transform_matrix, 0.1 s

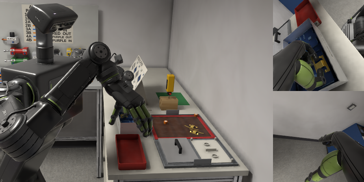R 461 -169 363, 0 0 -100, 100 0 0, 96, tips 15 -12 123, 21 106 124, 4 106 125, -13 107 122, -28 104 102. L 111 533 47, -6 2 -100, -54 84 5, 12, tips 17 -28 107, 17 -65 108, 7 -43 73, -10 -41 64, -22 -40 58. Base. Camera 794 -917 754, -37 87 -33, 91 41 5
right matrix: 0.000 1.000 -0.002 0.461 1.000 0.000 -0.001 -0.169 -0.001 -0.002 -1.000 0.363; gripper: 0.096; thumb: 0.015 -0.012 0.123; index: 0.021 0.106 0.124; middle: 0.004 0.106 0.125; ring: -0.013 0.107 0.122; little: -0.028 0.104 0.102
left matrix: -0.838 -0.543 -0.058 0.111 -0.544 0.838 0.022 0.533 0.037 0.050 -0.998 0.047; gripper: 0.012; thumb: 0.017 -0.028 0.107; index: 0.017 -0.065 0.108; middle: 0.007 -0.043 0.073; ring: -0.010 -0.041 0.064; little: -0.022 -0.040 0.058
base: 0.000 0.000 0.000

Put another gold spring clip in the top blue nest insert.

right matrix: 0.000 1.000 -0.001 0.461 1.000 0.000 -0.001 -0.169 -0.001 -0.001 -1.000 0.363
left matrix: -0.838 -0.543 -0.058 0.113 -0.545 0.838 0.022 0.533 0.037 0.050 -0.998 0.063; gripper: 0.011; middle: 0.007 -0.043 0.074; little: -0.022 -0.039 0.059
